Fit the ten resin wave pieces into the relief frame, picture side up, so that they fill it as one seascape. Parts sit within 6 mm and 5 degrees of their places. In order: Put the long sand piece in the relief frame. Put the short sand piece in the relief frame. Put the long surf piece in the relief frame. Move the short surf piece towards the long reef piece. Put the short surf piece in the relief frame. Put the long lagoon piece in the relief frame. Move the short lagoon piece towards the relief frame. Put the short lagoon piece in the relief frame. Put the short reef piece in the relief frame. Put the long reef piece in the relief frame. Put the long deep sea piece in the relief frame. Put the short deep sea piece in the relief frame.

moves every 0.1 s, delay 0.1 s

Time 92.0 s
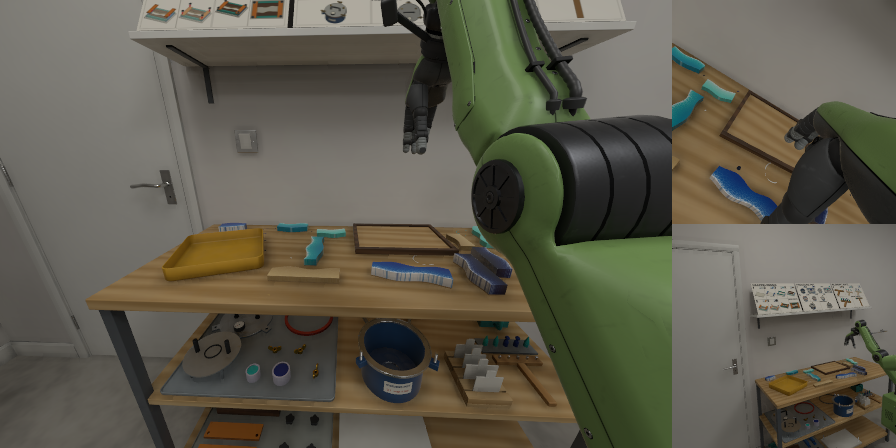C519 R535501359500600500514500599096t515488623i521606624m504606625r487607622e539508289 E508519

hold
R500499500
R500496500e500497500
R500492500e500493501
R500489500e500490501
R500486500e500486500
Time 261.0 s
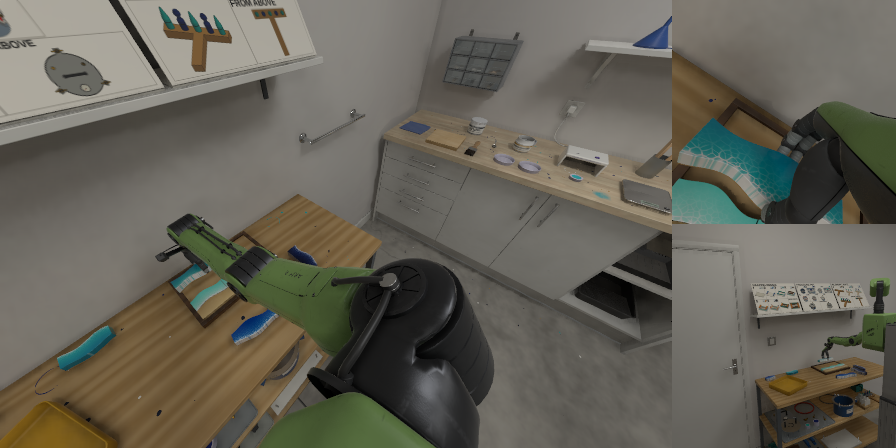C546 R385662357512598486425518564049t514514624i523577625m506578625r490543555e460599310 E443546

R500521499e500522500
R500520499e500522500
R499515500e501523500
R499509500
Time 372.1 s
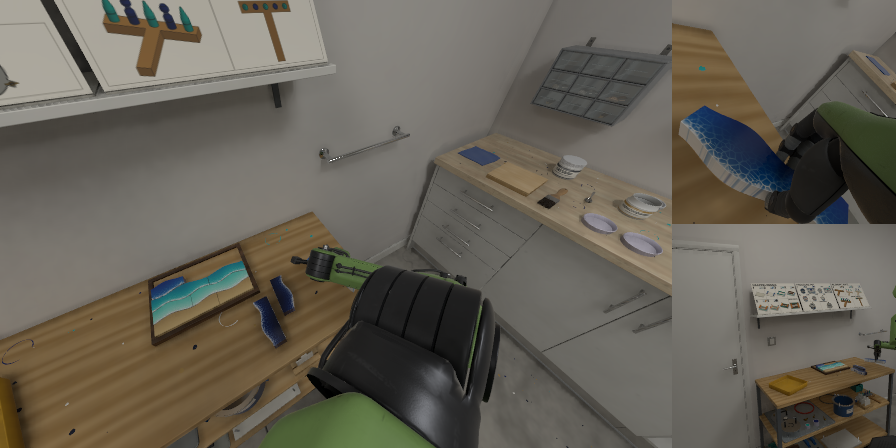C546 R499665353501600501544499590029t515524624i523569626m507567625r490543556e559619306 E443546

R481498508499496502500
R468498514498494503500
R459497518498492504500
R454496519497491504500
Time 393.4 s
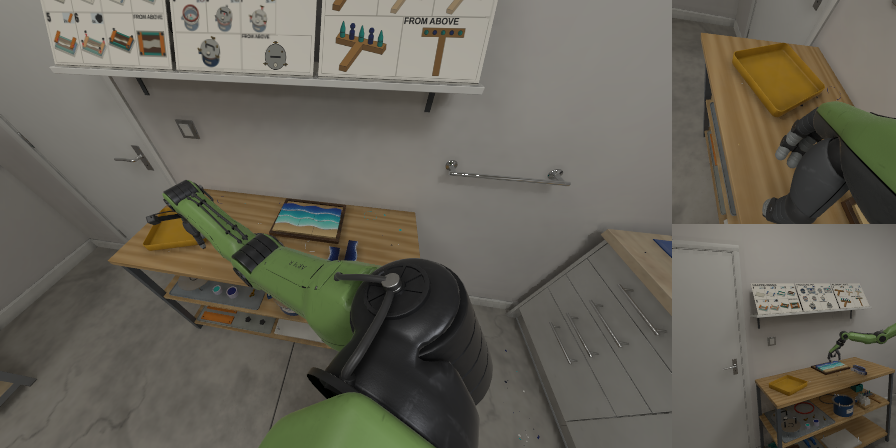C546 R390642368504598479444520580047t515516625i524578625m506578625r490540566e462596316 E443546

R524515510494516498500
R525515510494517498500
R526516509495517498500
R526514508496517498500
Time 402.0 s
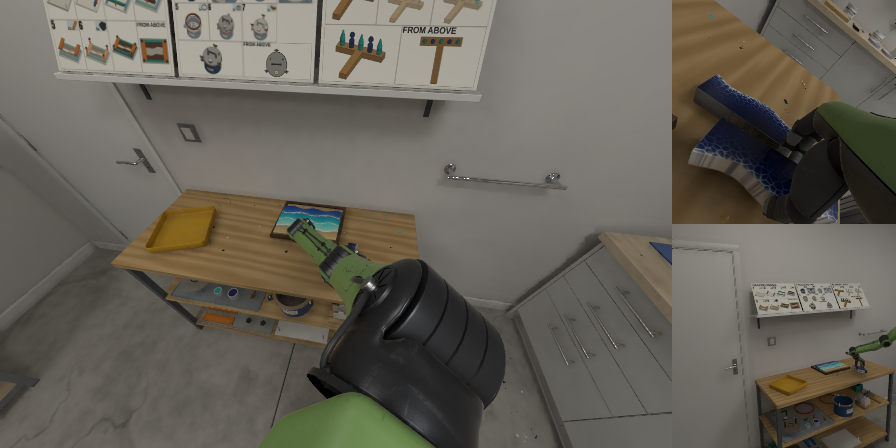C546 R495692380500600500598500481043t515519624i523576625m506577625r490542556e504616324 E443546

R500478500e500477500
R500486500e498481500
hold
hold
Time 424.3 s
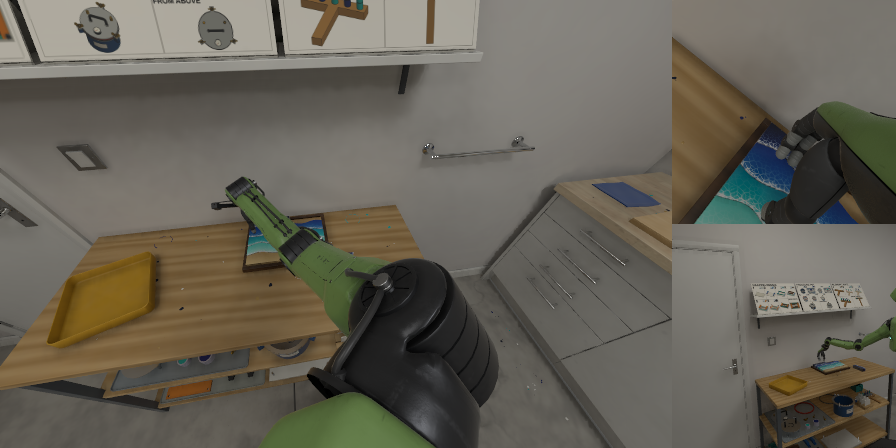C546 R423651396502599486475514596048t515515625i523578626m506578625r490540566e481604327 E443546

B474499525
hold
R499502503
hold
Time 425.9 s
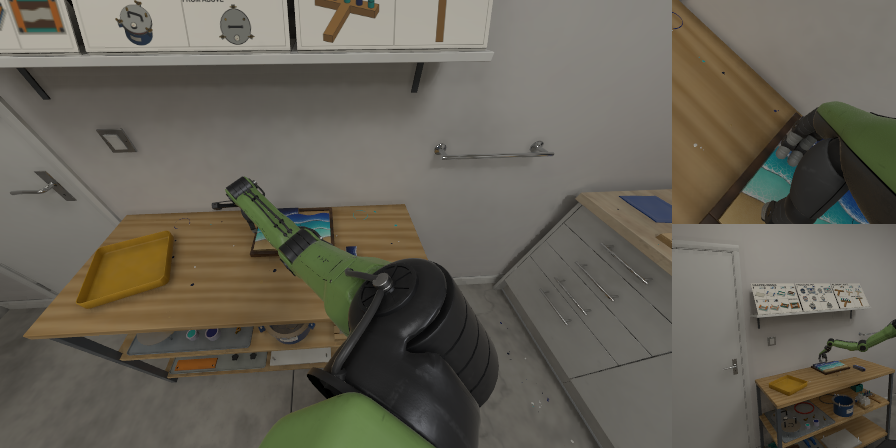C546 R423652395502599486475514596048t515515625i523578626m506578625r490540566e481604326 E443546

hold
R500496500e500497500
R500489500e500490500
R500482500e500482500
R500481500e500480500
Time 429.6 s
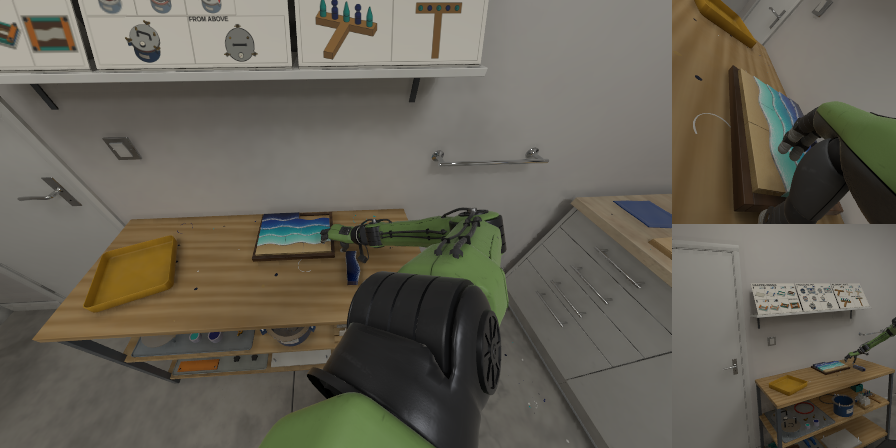C546 R499670384481594527411472536063t515508625i523586626m506586625r490540566e572586326 E443546

R518500485494487493500
R519501484494487492500
R518501484494487492500
R518501483493487492500
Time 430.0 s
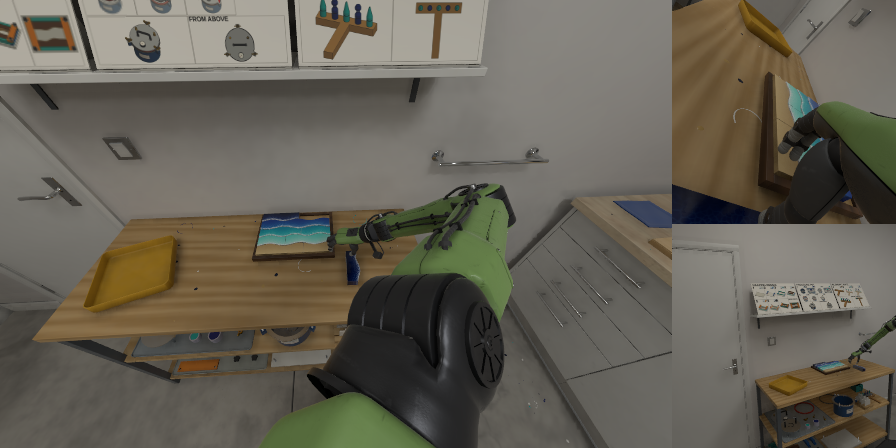C546 R507670377487598517404483521063t515508625i523586626m506586625r490540566e571574331 E443546

R517500484492487492500
R515500485493488492500
R512500487494490493500
R509500490495493495500
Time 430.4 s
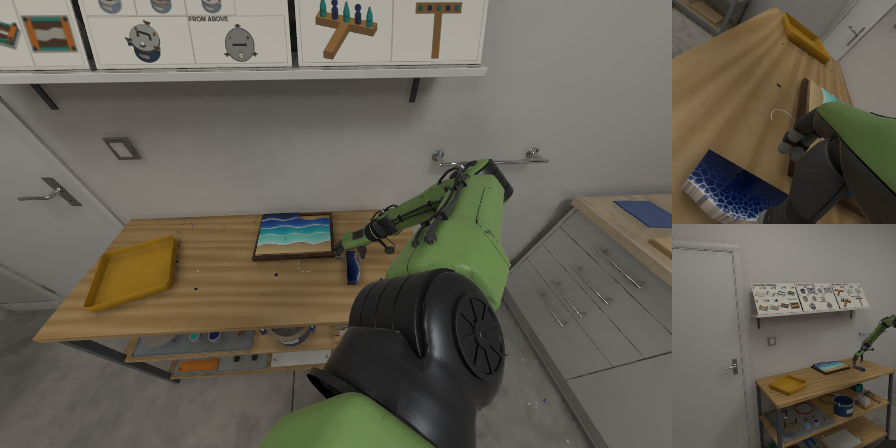C546 R514671370495600506400495504063t515508625i523586626m506586625r490540566e567565337 E443546

R506499493496496497500
R503499496498498498500
hold
hold
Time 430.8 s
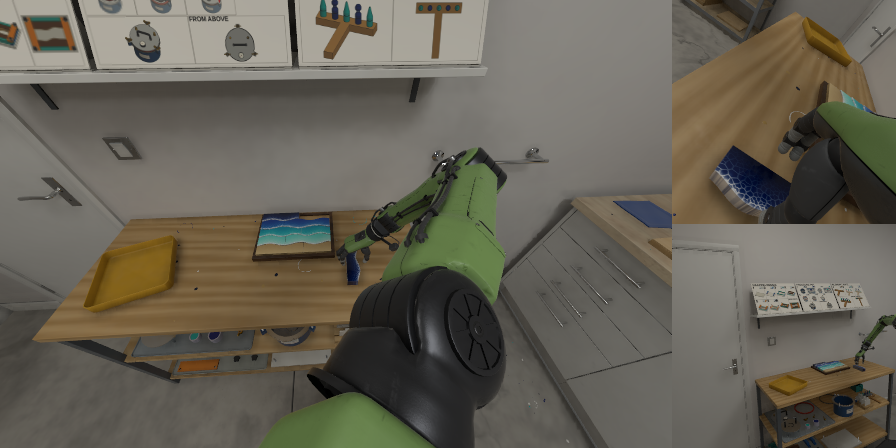C546 R517671367500600500400500497063t515508625i523586626m506586625r490540566e564562339 E443546

hold
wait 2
R500504500e500504500
R500511500e500511500
R500519500e500519500
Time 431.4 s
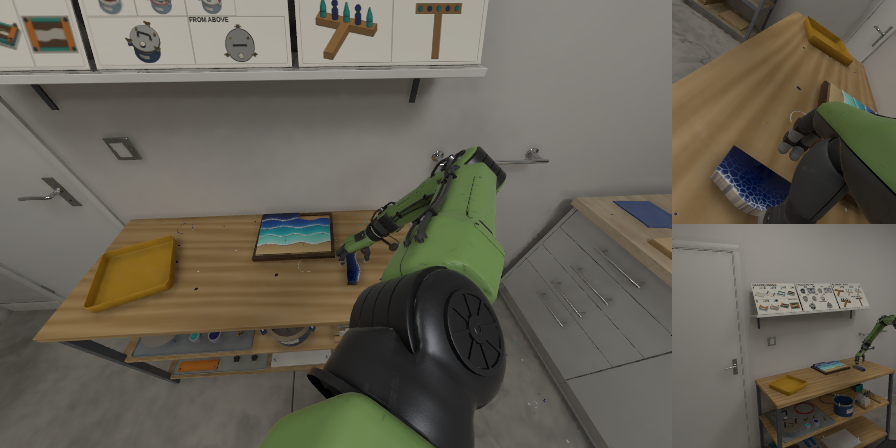C546 R517671367500600500400500497063t515508625i523586626m506586625r490540566e564562339 E443546

R500523500e500523500
R499522501e499522500
R499515500e499516500
hold
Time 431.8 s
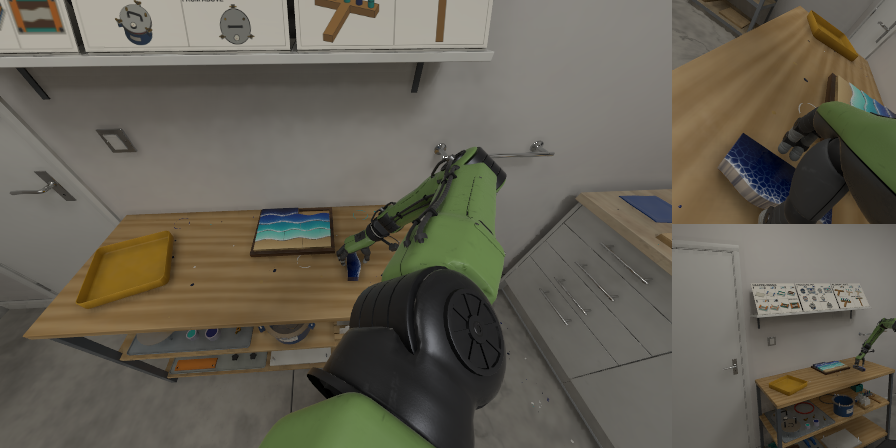C546 R517671367500600500400500497063t515508625i523586626m506586625r490540566e564562339 E443546

hold
hold
hold
hold
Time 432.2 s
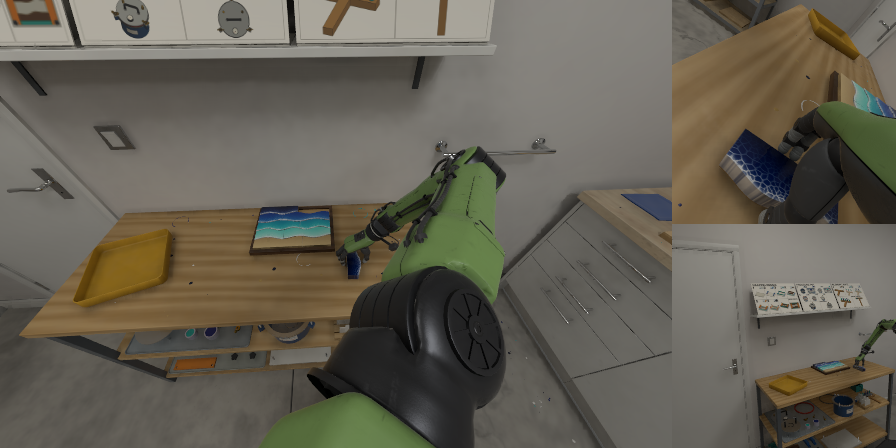C546 R517671367500600500400500497063t515508625i523586626m506586625r490540566e563562340 E443546

Rt500506500i500495500m500493500
R500500500t500511500i500490500m500488500
Rt500511500i500490500m500488500
Rt500510500i500488500
Rt501503499i500498499m500498499
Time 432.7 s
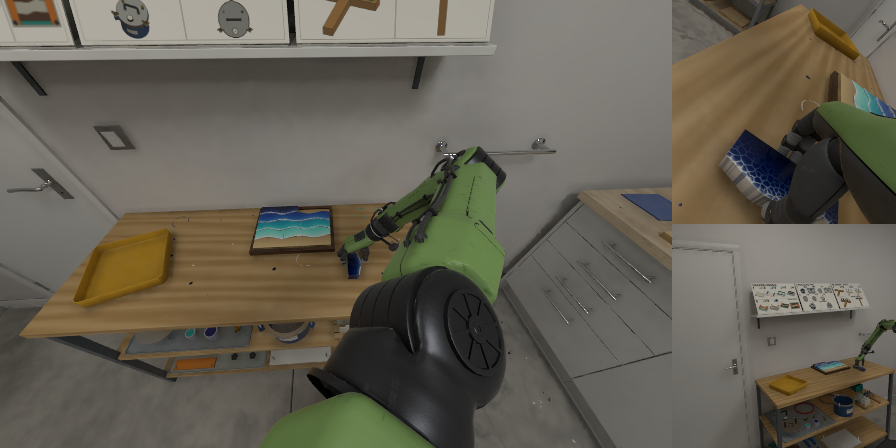C546 R517671367500600500400500497046t515516625i523578626m506577626r490540566e564562339 E443546

Rt502521496i499492498m500491497r500500498
Rt503536489i498484496m499483494r500500497
Rt504541486i498480495m499480493r500500497
Rt504542484i498477494m499477492r500500497
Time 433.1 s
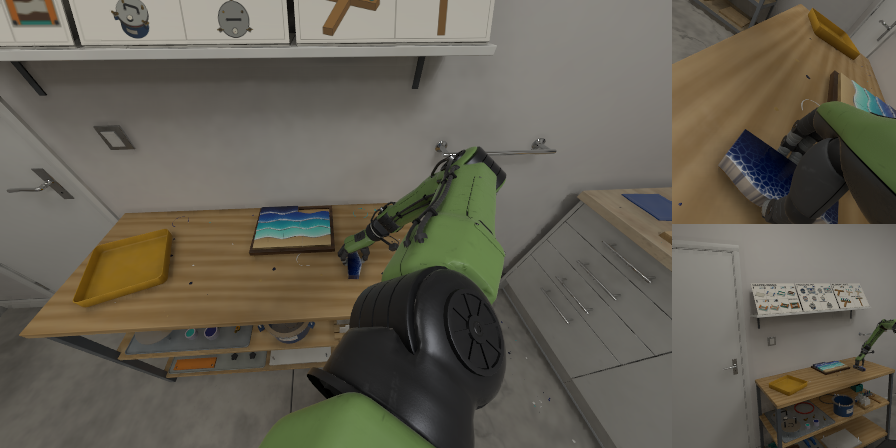C546 R517671367500600500400500497044t515517624i523576625m506576625r490540564e563562339 E443546

Rt504541485r500500497
Rr500500497
Rr500501497
hold
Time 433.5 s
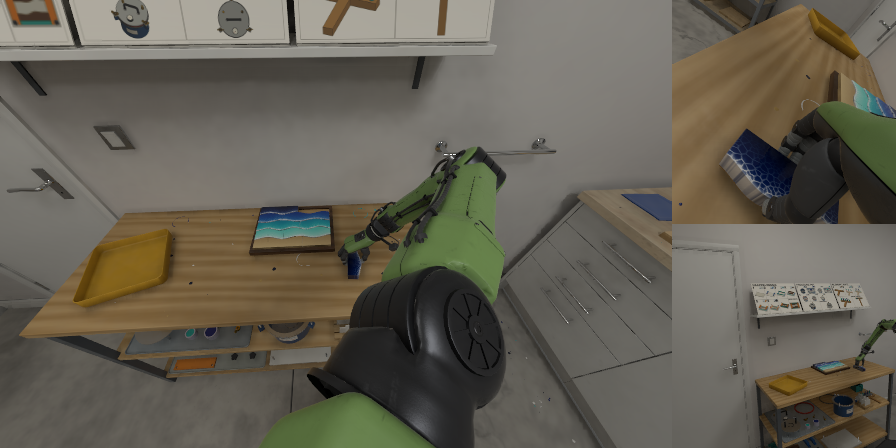C546 R517671367500600500400500497043t515518624i523576625m505576625r490540560e564562339 E443546

Rr500501497
hold
hold
R500498500t503541485m500478492r500501499
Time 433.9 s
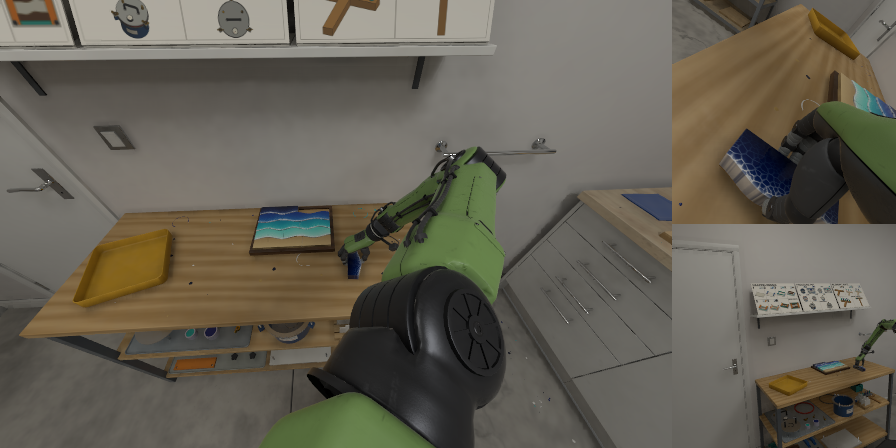C546 R517671367500600500400500497043t515518624i523576625m505575625r490542557e564562339 E443546

R500492500e500493500
R500484500e500484500
R500476499e499478501
R500471499e498475501
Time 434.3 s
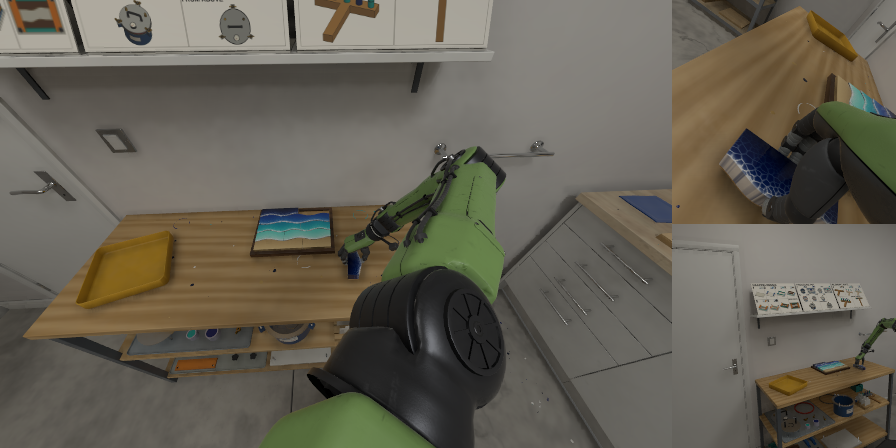C546 R517671367500600500400500497043t515518624i523576625m506576625r490543556e563563339 E443546

R500470499e498474501
R500473499e499476500
R500480498t502540486i499478495r500501500e501480499
hold
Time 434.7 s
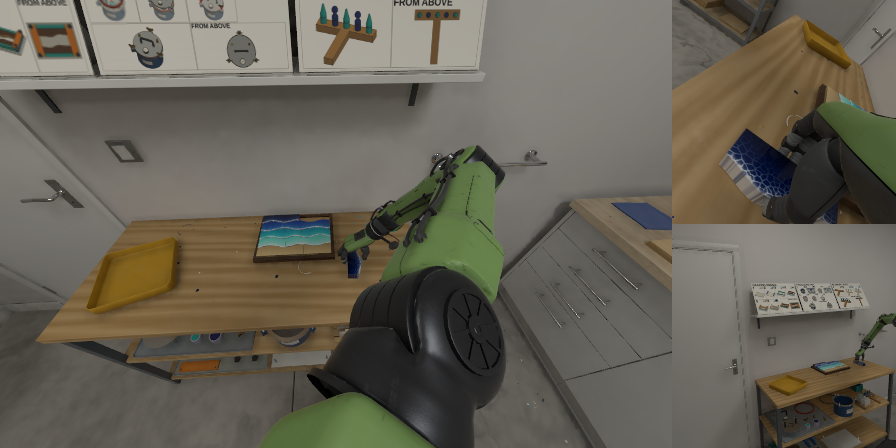C546 R517670367500600499400500496043t515518624i523576625m506576625r490543556e563563340 E443546

R500497499
hold
hold
Rt503539486i498479495m499479493
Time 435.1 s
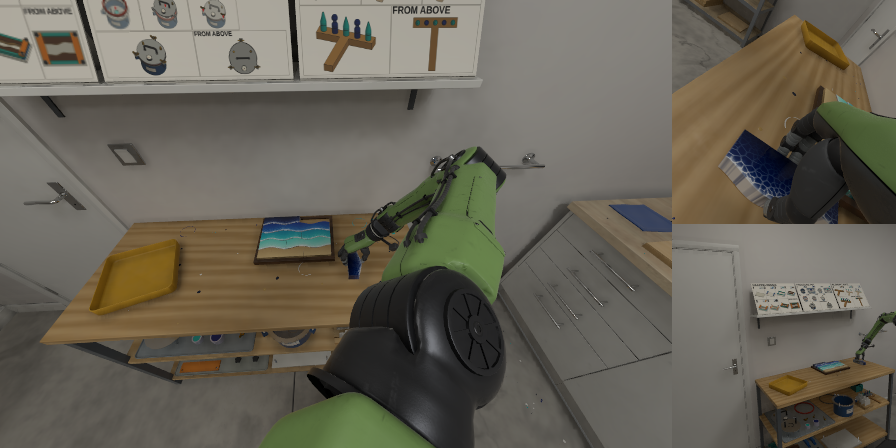C546 R517671367500600500400500497043t514518624i524576625m506576625r490543556e563562339 E443546

B500500499
B503500492
B509500478
R501500500 B516500463
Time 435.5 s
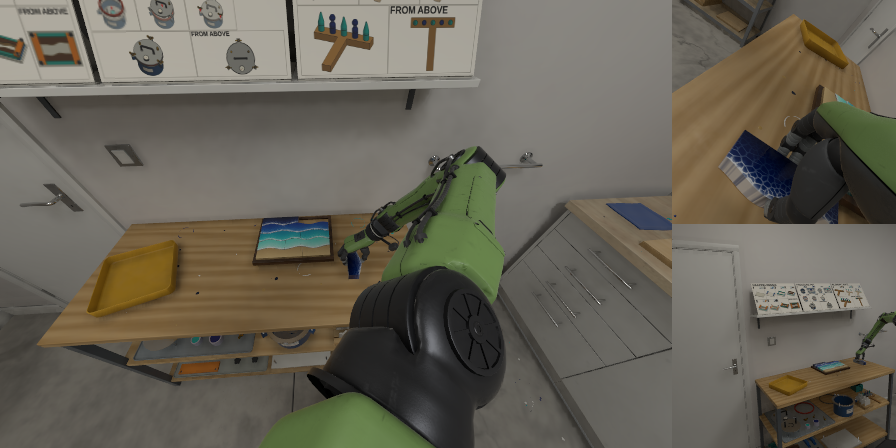C546 R517671367500600500400500497043t513518624i524576625m506576625r490543556e563562340 E443546

B521499452
B525499442
R500500500 B529499434
R501500500 B530499431
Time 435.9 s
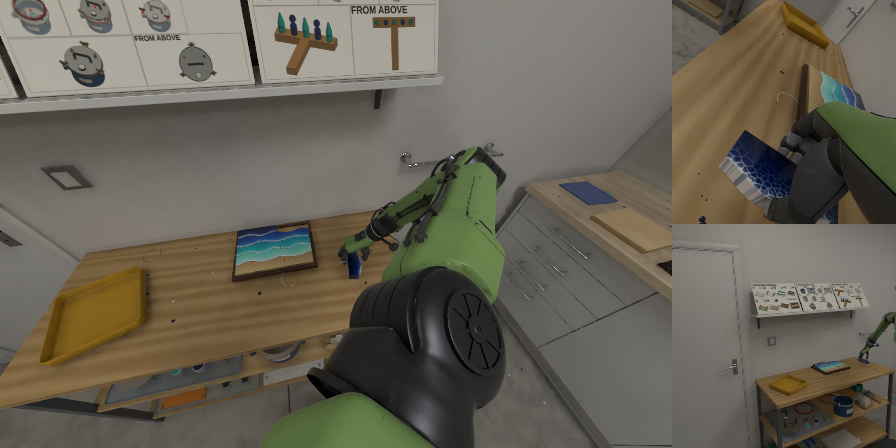C546 R518671367500600500400500497043t513518624i524576625m506576625r490543556e562562340 E443546

Rt505539487m500479493 B530498429
B528499431
B525499438
B521499449
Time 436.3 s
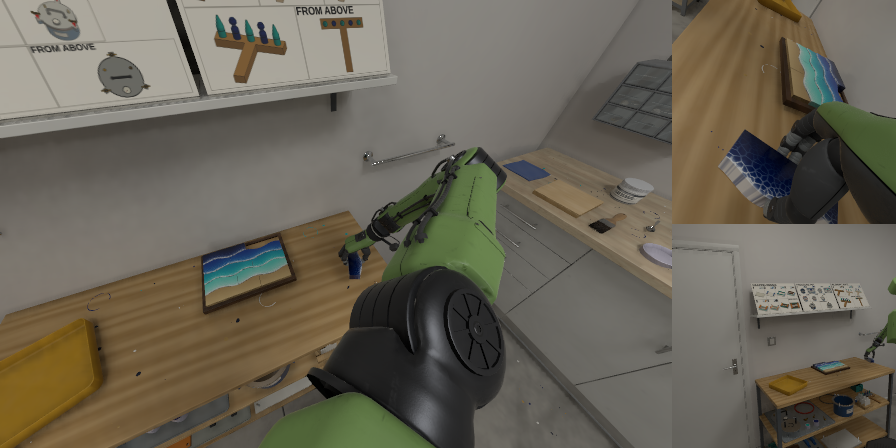C546 R518671367500600500400500497043t514518624i524576625m507576625r490543556e563562339 E443546

B515500461
R499498499 B509500477
hold
R499498499
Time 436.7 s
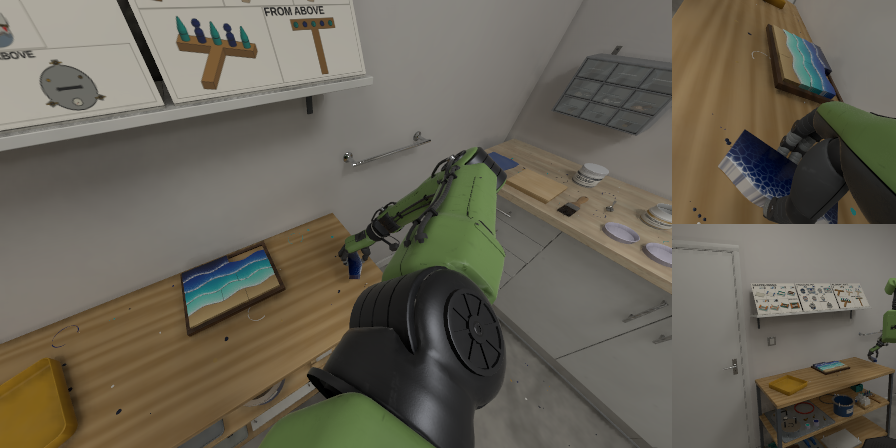C546 R518671367500600500400500497043t514518624i524576625m507576625r490543556e564562339 E443546

R499499499
hold
hold
hold
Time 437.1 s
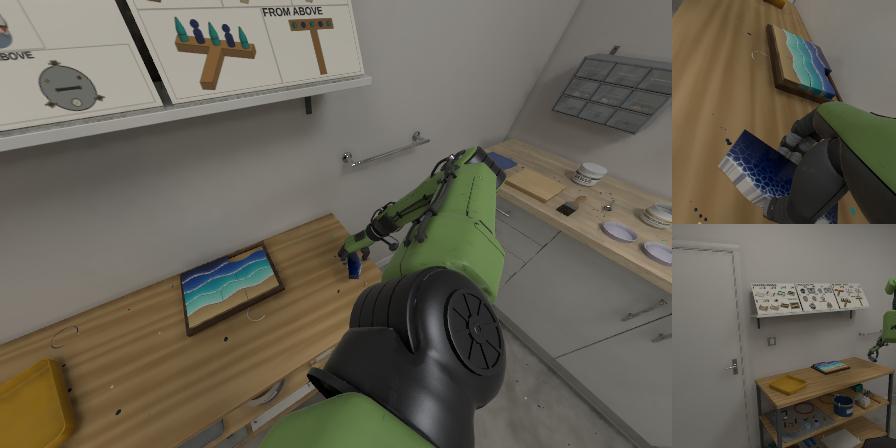C546 R517671367500600500400500497043t514518624i524576625m507576625r490543556e563562339 E443546

hold
hold
hold
hold
hold
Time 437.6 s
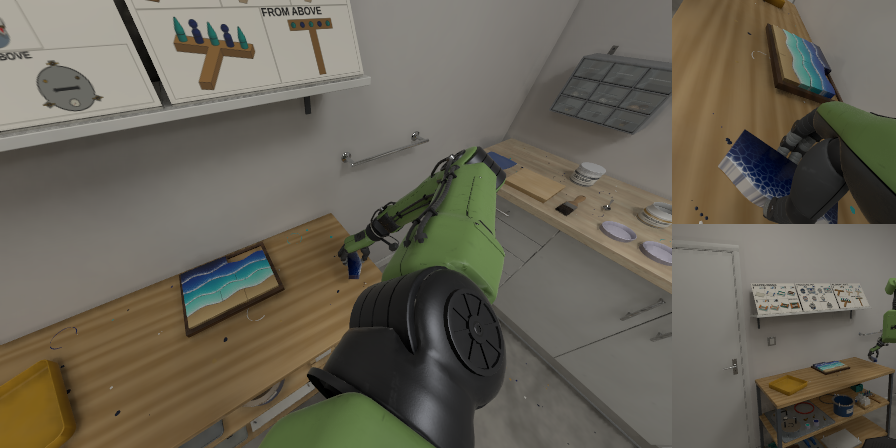C546 R517671367500600500400500497043t514518624i524576625m507576625r490543556e563562339 E443546

Rt506539487i498480495
hold
R499499500501501500500
R495499502502503501500
R491499505503506503500
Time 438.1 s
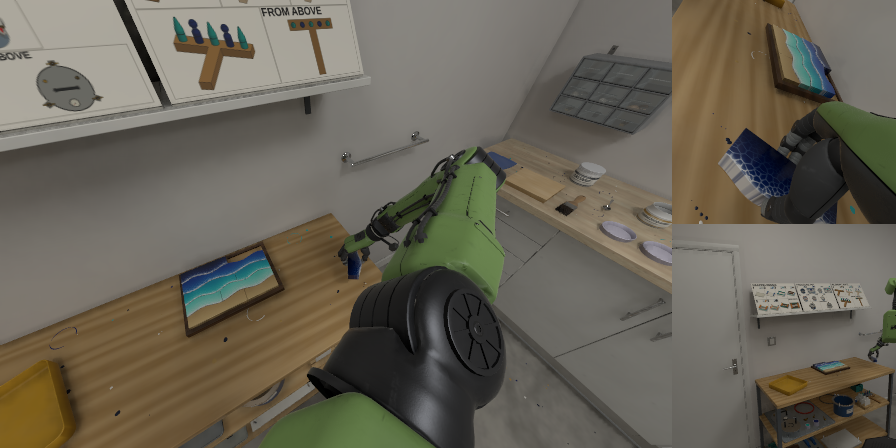C546 R517671367500600501400500497043t517517624i524576625m507575625r490543556e564562339 E443546

R487500507504509505500
R484500508505511506500
R482499508505512506500t502539486m499480493
R482498508505512505500
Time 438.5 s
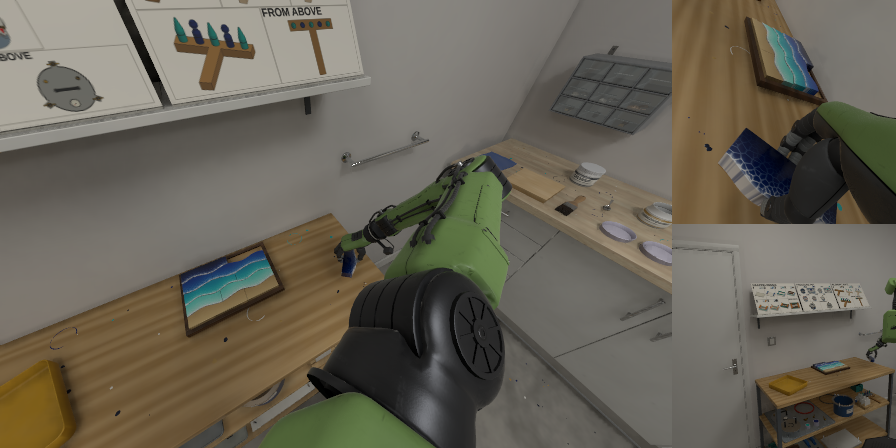C546 R512671370495600506401495509043t517517624i524576625m507575625r490543556e567566336 E443546

R483499507505512505500
R484499507504512505500
R485499507504512506500
R485499507504512505500
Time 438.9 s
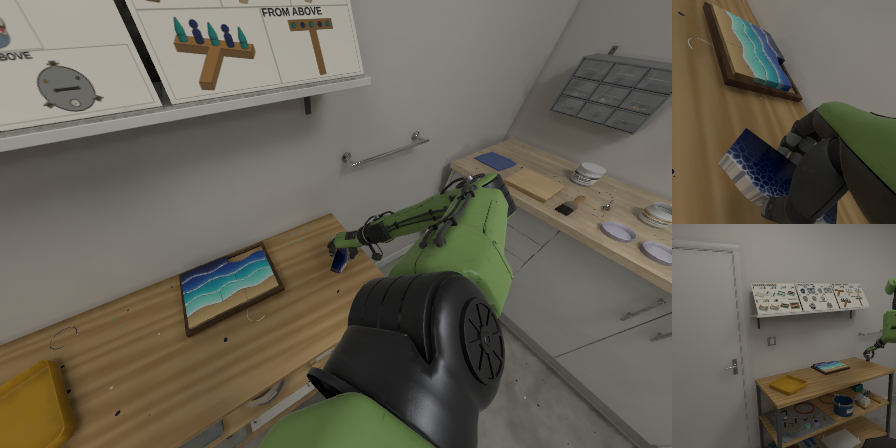C546 R505671373490599513404487525043t516517624i524576625m506575625r490543556e571572332 E443546

R484499505503512505500
R484499505503512505500
R485500506503512505500
R486500506502512504500
